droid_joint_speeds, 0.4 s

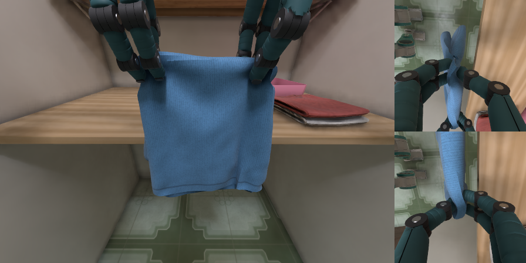R joints 110 57 -62 131 95 -92 98, 376 -64 944, 13 9 -99, 99 2 13, 3, tips 0 -10 147, 12 10 148, -12 10 148. L joints 115 59 -67 131 -83 88 101, 375 67 946, 13 -8 -99, 99 4 12, 3, tips 0 1 144, 12 -18 146, -12 -19 146. Torso joints 397. Base. Head 2 28. Camera 189 3 951, 88 3 -47, 3 -100 0

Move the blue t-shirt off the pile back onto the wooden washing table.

[-0.25, -0.07, -0.18, -0.03, -0.26, 0.14, -0.06, 1.00, 0.000, 0.000, 0.000, 0.000, 0.000, 0.000, 0.000, 0.000, 0.000, -0.24, -0.04, -0.19, -0.02, -0.25, -0.17, -0.07, 1.00, 0.000, 0.000, 0.000, 0.000, 0.000, 0.000, 0.000, 0.000, 0.000, -0.001, 0.000, 0.000, 0.000, 0.00, 0.00]
